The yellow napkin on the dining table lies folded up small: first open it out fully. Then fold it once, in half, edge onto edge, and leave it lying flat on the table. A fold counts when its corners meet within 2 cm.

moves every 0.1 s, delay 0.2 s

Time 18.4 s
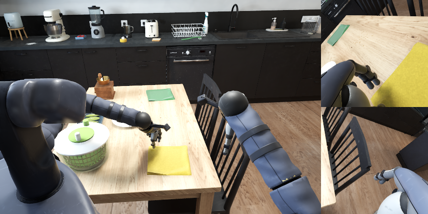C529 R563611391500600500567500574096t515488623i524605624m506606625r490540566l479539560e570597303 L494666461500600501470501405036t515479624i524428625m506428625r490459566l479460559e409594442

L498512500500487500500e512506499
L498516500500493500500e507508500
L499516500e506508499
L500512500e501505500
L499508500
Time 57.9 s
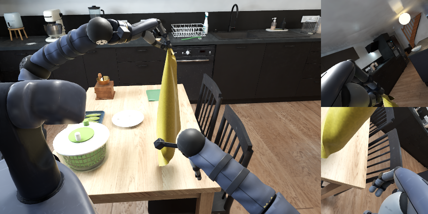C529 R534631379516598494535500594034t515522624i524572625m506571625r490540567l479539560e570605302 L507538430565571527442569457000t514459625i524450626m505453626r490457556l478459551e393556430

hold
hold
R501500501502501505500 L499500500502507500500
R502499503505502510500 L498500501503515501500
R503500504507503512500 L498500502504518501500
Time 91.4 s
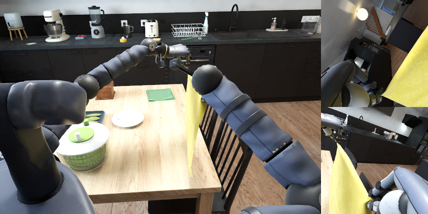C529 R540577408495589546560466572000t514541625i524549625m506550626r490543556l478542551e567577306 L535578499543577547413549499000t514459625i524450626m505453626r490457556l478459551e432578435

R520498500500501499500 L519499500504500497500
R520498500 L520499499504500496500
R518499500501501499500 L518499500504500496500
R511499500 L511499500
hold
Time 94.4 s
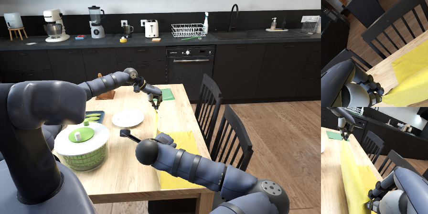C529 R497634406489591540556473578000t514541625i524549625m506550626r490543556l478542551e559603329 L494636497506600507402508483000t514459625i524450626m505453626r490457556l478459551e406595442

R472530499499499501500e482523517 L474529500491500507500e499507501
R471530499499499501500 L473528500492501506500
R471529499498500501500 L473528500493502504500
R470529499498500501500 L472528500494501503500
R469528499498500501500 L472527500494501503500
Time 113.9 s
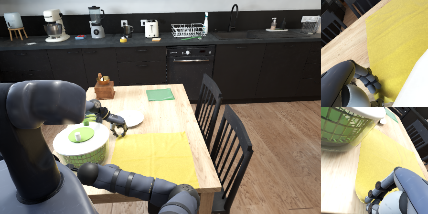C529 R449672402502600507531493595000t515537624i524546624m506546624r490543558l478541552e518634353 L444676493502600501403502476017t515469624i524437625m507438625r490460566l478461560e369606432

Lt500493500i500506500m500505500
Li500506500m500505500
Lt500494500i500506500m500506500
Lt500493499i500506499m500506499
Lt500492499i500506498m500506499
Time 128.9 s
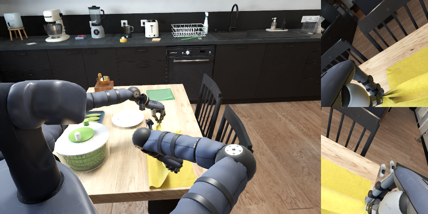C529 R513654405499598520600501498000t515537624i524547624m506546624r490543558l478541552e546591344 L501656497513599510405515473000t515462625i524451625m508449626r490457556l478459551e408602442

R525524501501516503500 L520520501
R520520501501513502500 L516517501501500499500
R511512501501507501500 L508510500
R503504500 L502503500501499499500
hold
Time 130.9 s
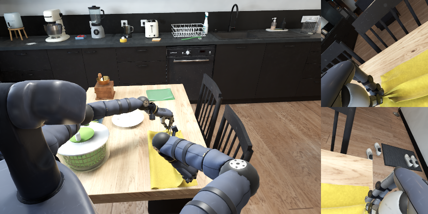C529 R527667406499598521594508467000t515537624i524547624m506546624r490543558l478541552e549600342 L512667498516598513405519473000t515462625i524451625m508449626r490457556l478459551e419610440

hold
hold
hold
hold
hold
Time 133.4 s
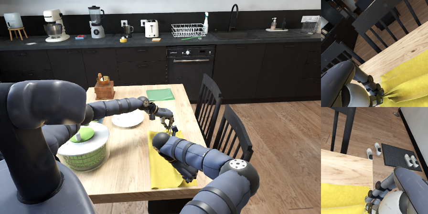C529 R527667406499598521594508467000t515537624i524547624m506546624r490543558l478541552e549600342 L512667498516598513405519473000t515462625i524451625m508449626r490457556l478459551e419610440

R513512501500506501500 L515512500500501500500
R512513501500506501500 L513512501500501500500
R509513501500505501500 L510512500
R507511500500505501500 L508511500
R504507500 L505507500
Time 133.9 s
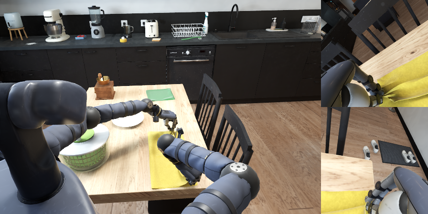C529 R532671407499598521591509460000t515537624i524547624m506546624r490543558l478541552e549603341 L517672498516598512405519475000t515462625i524451625m508449626r490457556l478459551e428614438

hold
R500500500
hold
hold
hold
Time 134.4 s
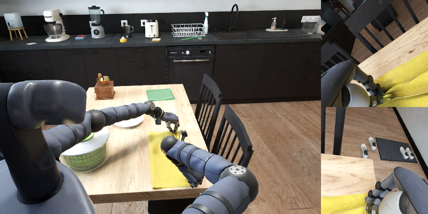C529 R534675407499598521589510456000t515537624i524547624m506546624r490543558l478541552e549605341 L520675498516598512405519475000t515462625i524451625m508449626r490457556l478459551e432616436

hold
hold
hold
hold
hold
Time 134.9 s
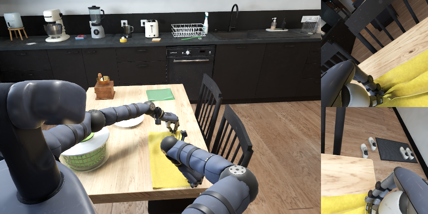C529 R534675407499598521589510456000t515537624i524547624m506546624r490543558l478541552e549605341 L520675498516598513405519475000t515462625i524451625m508449626r490457556l478459551e432616436

hold
hold
hold
Lt502482494i498506498m498507496
Lt501494497i500495501m499498498r500502502l501501502
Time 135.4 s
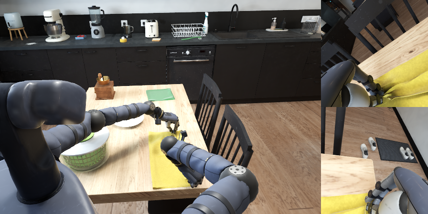C529 R534675407499598521589510456000t515537624i524547624m506546624r490543558l478541552e549605341 L520675498516598513405519475000t515462625i524451625m508449626r490457556l478459551e432616436

Lt501509499i501484501m500485500r500502507l501502505
Lt500517499i501479500m499484499r500502506l501502508
Lt500519500i500481500m499482500
Lt500511500i499488499r500500502
Lt500506500m500495500r500500502l500500502
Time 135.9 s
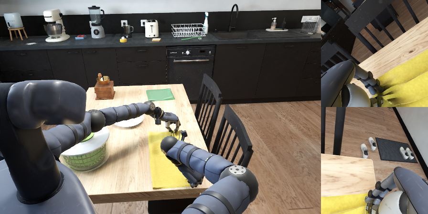C529 R534675407499598521589510456000t515537624i524547624m506546624r490543558l478541552e549605341 L520675498516598513405519475014t515468624i524440626m507438625r490459561l479461556e432616436

Lt500504500r500500502
Lt500504500r500500502
Lr500500502
hold
Lt501503501
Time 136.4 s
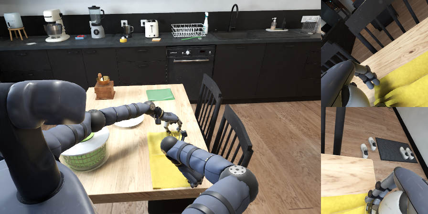C529 R534675407499598521589510456000t515537624i524547624m506546624r490543558l478541552e549605341 L520675498516598513405519475036t515478624i524428625m506428625r490460565l479461560e432616436

hold
hold
L500500500
L500497500
L499493500
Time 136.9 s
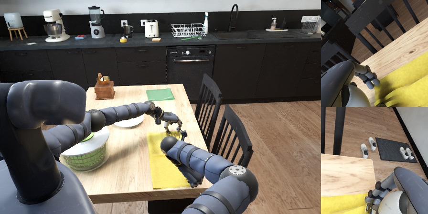C529 R534675407499598521589510456000t515537624i524547624m506546624r490543558l478541552e549605341 L520674498516598513405519475037t515479624i524428625m506428625r490460566l479461560e432616436

L499488500t500500501
L499483500t500498500
L499478500
L499478500e493485504
L499482499e495486504
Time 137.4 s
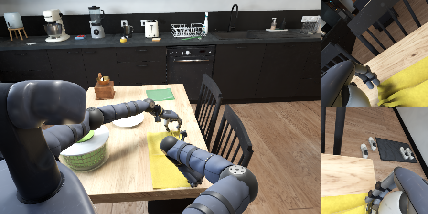C529 R534675407499598521589510456000t515537624i524547624m506546624r490543558l478541552e549605341 L519670498516598513405519475038t515481625i524428625m506428625r490460566l479461560e430613437

L499487500
L499493500
L500498500
hold
hold
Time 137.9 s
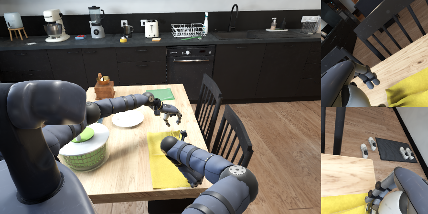C529 R534675407499598521589510456000t515537624i524547624m506546624r490543558l478541552e549605341 L519662498516598513405519475037t516479625i524428625m506428625r490460566l479461560e427608439

L491507491
L482514482
L481518482
L487518485500501500500
L494518489
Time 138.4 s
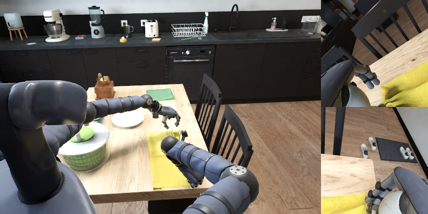C529 R534675407499598521589510456000t515537624i524547624m506546624r490543558l478541552e549605341 L515665495516598513405519475037t516479625i524428625m506428625r490460566l479461560e420608440

L499515493
L502511497
L504508498
L506504500
L507501501
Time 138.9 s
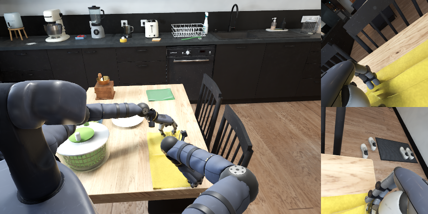C529 R534675407499598521589510456000t515537624i524547624m506546624r490543558l478541552e549605341 L512673490516598513405519476037t516479625i524428625m506428625r490460566l479461560e415611440

L507500501
L507500501
L507499502
L507499501
L506498501
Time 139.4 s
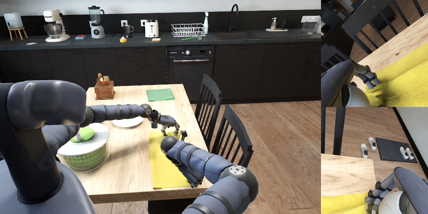C529 R534675407499598521589510456000t515537624i524547624m506546624r490543558l478541552e549605341 L516674490516598513405519476037t516479625i524428625m506428625r490460566l479461560e419612440

L506497501
L505495502
L504495502
L503494502
L503494500
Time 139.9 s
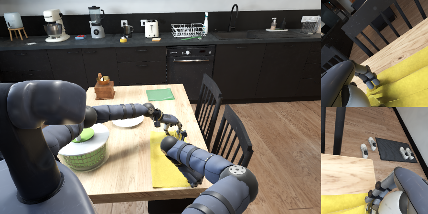C529 R534675407499598521589510456000t515537624i524547624m506546624r490543558l478541552e549605341 L519673491516598512405519476037t516479625i524428625m506428625r490460566l479461560e423613439

L502495500
hold
hold
hold
L496501498503502506500t499494500i500505500m500505500e502489501
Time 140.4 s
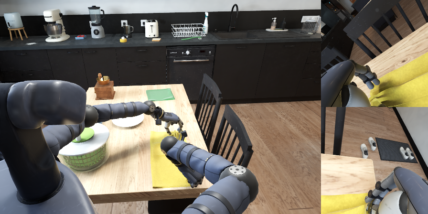C529 R534675407499598521589510456000t515537624i524547624m506546624r490543558l478541552e549605341 L520671491516598513405519476037t516479625i524428625m506428625r490460566l479461560e424612439

L493501496505504512500
L492501495506504514500t500494500i500505500m500505500
L491504496505504513500t500498500m500502500
L493507499503502508500t500495499i500503500m500502500r500500499l500500499
L496508500t500498500m500502500r499500500
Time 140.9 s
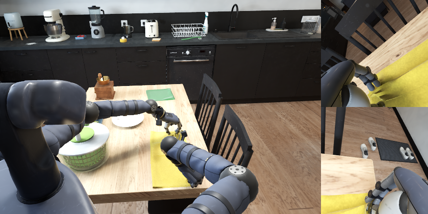C529 R534675407499598521589510456000t515537624i524547624m506546624r490543558l478541552e549605341 L518671491506598517402509480028t515474625i524432625m506432625r490460566l479461560e426607439

L498507500500500501500t500495499r500500499
L499505500t500501500i500501500r500500501
Lt500501500m500501500
Ll500500501
hold
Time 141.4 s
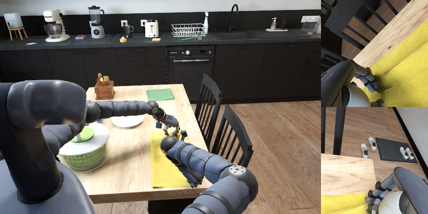C529 R534675407499598521589510456000t515537624i524547624m506546624r490543558l478541552e549605341 L515675490496598520402500483019t515469624i523435625m506435625r490460565l479461559e427607439

hold
Lt500495500i500505500m500505500
L500501499
Li500505500m500505500
Lt500496500i500506500m500505500
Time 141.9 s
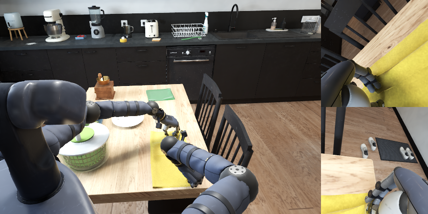C529 R534675407499598521589510456000t515537624i524547624m506546624r490543558l478541552e549605341 L515675490496598520402500483019t515470624i524436626m506437625r490460566l478461560e427607439

Lt500496500m500505500
Lt500496500i500506500m500505500
Lt500496500i500506500m500505500
Lt500496500i500506499m500505500
Lt500495500i500507498m500505500
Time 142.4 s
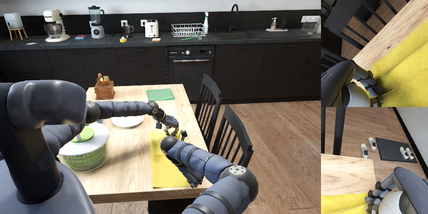C529 R534675407499598521589510456000t515537624i524547624m506546624r490543558l478541552e549605341 L515675490496598520402500483003t515463624i524445626m506445625r490460566l478461560e427607439

Lt500495500m500505500
Lt500494500m500504500
Lt500493499
Lt500494498i499500500m500503498
Lt501490496i498503499m499506497r500500498l501500498
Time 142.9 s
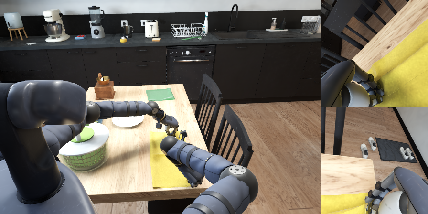C529 R534675407499598521589510456000t515537624i524547624m506546624r490543558l478541552e549605341 L515675490496598520402500483000t515460625i524452625m507451626r490460566l478461560e427607439

Lt501485494i498506498m499509495r500500497l501500497
Lt501483493i498507497m498509495
Lr500500497l501500497
Lt501484494r500500497
Ll501500498
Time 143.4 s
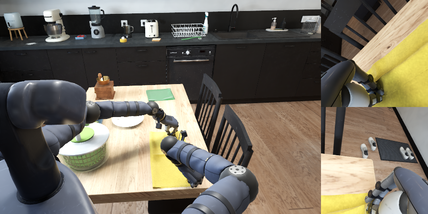C529 R534675407499598521589510456000t515537624i524547624m506546624r490543558l478541552e549605341 L515675490496598520402500483000t515458625i524451625m508452626r490460564l479461558e427607439

Li497506498r500500497l500500498
Ll500500498
Lr500500497l500500498
Lr500499497l500499498
hold
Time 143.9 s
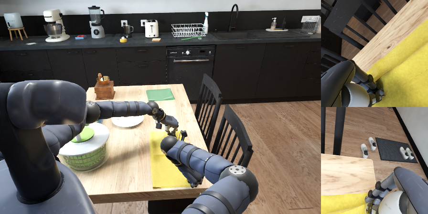C529 R534675407499598521589510456000t515537624i524547624m506546624r490543558l478541552e549605341 L515675490496598520402500483000t514457624i524451625m505452625r490460560l479461554e427607439

Ll500499499
L500497500t502488495i499504498m501506496
L500493500t501499498i501494501m501496499r500500503l500500503
L500492499499501499500t501513500i501485500m501485500r499498505l500501504
L499494497498502497500t500518500i502483500m500482500r500501507l500501507
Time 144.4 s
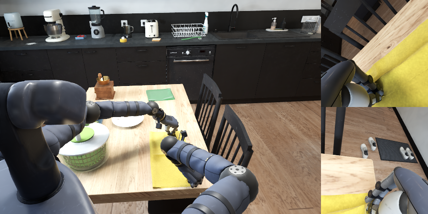C529 R534675407499598521589510456000t515537624i524547624m506546624r490543558l478541552e549605341 L515675490496598520402500483000t514457624i523451625m505452625r490459557l479460552e427607439

L498497496496502496500t500516501i500484501m501485501r500501505
L498500495496502496500i499493500
L499502496497502497500r500500502
Lm500499500
L500501500
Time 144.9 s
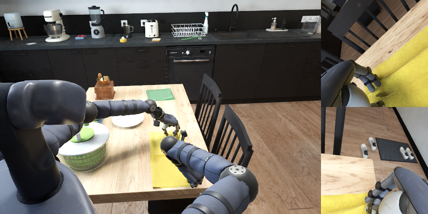C529 R534675407499598521589510456000t515537624i524547624m506546624r490543558l478541552e549605341 L515673488502599516401504485027t515474624i524432626m507433626r490460565l478461559e424607440

L500502500
L500504499
L500505500
L500505500
L500505500
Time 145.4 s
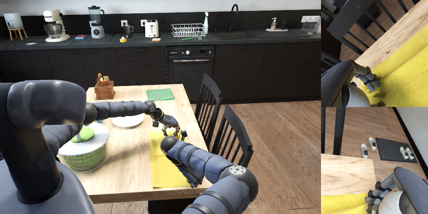C529 R534675407499598521589510456000t515537624i524547624m506546624r490543558l478541552e549605341 L515674488503599515401505486028t515475624i523432625m507432626r490460566l478461559e423609439

L500504499
hold
hold
Lt500499500
hold
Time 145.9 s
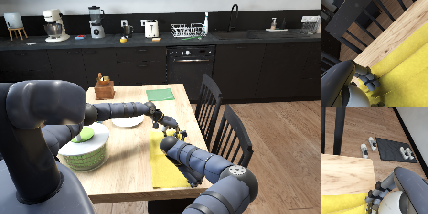C529 R534674407499598521589510456000t515537624i524547624m506546624r490543558l478541552e549605341 L515675488503599515401505486028t515475624i523432625m507432626r490460566l478461559e424610439

Lt500495500i500505500m500506500
L500502500499500501500
L500502500499500502500t501495500i500505500
Li500501499m500502499
L500502500t501493498i500504499m500504498r500500499l501500499
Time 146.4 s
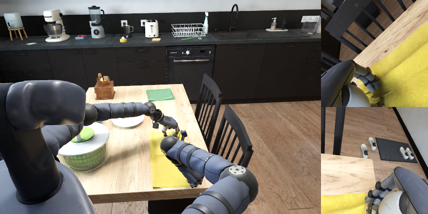C529 R534674407499598521589510456000t515537624i524547624m506546624r490543558l478541552e549605341 L515676488502599514401504486022t514472625i523436626m507436626r490460566l478461559e424610439

Lt501488496i499506498m499506497r500500497l501500497
Lt501487496i499507499m499506498
Lr500500497
Lt500500501i500501500m500500501r500500497l500500498
Lt500502501m500500501l500500498
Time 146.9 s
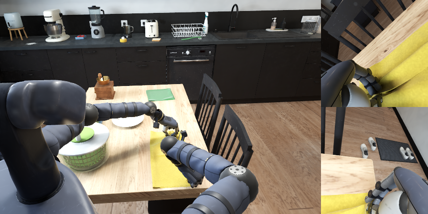C529 R534675407499598521589510456000t515537624i524547624m506546624r490543558l478541552e549605341 L515676488501599514401503486003t516460621i523442624m506443623r490460563l479461557e425610439

Lr500500497l500499498
Lt499504502i501499501m500499501l500499498
Lr500499499
Lr499498500
Lm501500500l500500501
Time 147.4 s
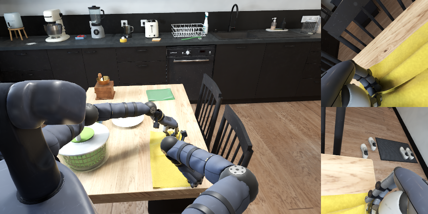C529 R534675407499598521589510456000t515537624i524547624m506546624r490543558l478541552e549605341 L515676488501599514401503486002t516460622i523443624m506444624r490460560l479460554e425610439

L500501500t500501500r500500502l500501502
Lt500499500i500500501m500502500l500501503
L500498500t501494498i500503500m500504499l501500501
L500496500t501489497i499505499m499506498r500499498l501499499
Lt501491497r500500497l501499498
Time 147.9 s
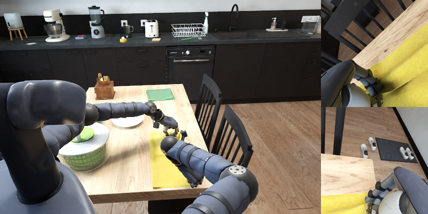C529 R534675407499598521589510456000t515537624i524547624m506546624r490543558l478541552e549605341 L515676488501599514401503486005t515463624i523443625m506443625r490459561l478460555e425610439

Lt500499500i500501500m500501500r500500497l500500498
Lr500499498l500500498
hold
hold
Lm500501500
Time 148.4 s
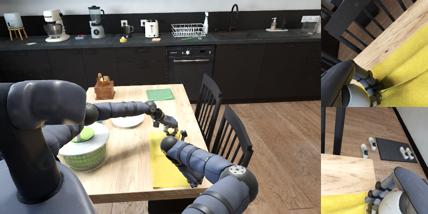C529 R534675407499598521589510456000t515537624i524547624m506546624r490543558l478541552e549605341 L515675488501599514401503486000t516458623i523445625m506447624r490459558l479460553e425609439

hold
hold
hold
Li500502500
hold
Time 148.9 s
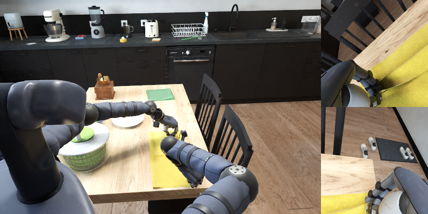C529 R534675407499598521589510456000t515537624i524547624m506546624r490543558l478541552e549605341 L515675488501599514401503486000t516458623i523446625m506447624r490458558l479459553e425609439

hold
Lt500498500m500501500
hold
hold
Lt500497499i499502499m500502499
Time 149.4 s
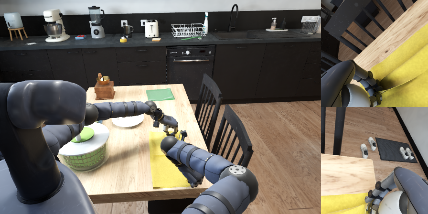C529 R534675407499598521589510456000t515537624i524547624m506546624r490543558l478541552e549605341 L515675488501599514401503486000t516459623i524446625m506447624r490458558l479459553e425609439

hold
hold
hold
hold
hold
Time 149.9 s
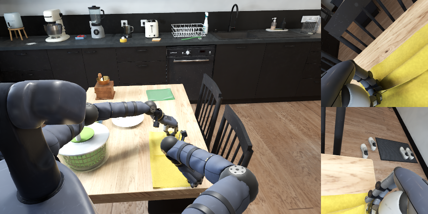C529 R534675407499598521589510456000t515537624i524547624m506546624r490543558l478541552e549605341 L515675488501599514401503486000t516458623i523446625m506447624r490458558l479459553e425609439

hold
hold
hold
hold
hold
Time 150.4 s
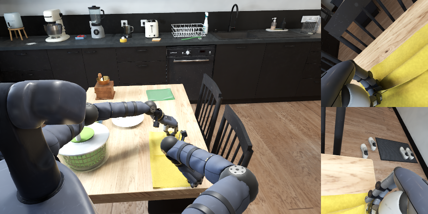C529 R534675407499598521589510456000t515537624i524547624m506546624r490543558l478541552e549605341 L515675488501599514401503486000t516458623i523446625m506448624r490458558l479459553e425609439

hold
hold
hold
hold
hold
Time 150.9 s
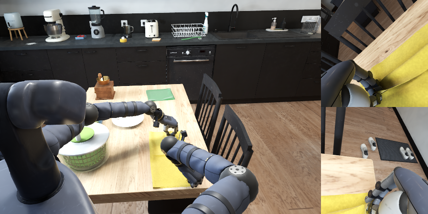C529 R534675407499598521589510456000t515537624i524547624m506546624r490543558l478541552e549605341 L515675488501599514401503486000t516458623i523446625m506448624r490458558l479459553e425609439

hold
R500499500 L502496500
R500497500 L504491501
R500496499 L507489502501500499500
R500495499 L509489502502500498500
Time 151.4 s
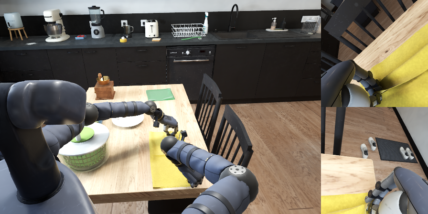C529 R534675407499598521589510456000t515537624i524547624m506546624r490543558l478541552e549605341 L515674488501599514401503486000t516458623i523446625m506448624r490458558l479459553e425609439

R500495499 L510490502503499497500
R500495499 L511491502503498495500
R500496499 L512493502504499494500e502496500
R500496499 L512496502504499494500
L508498501
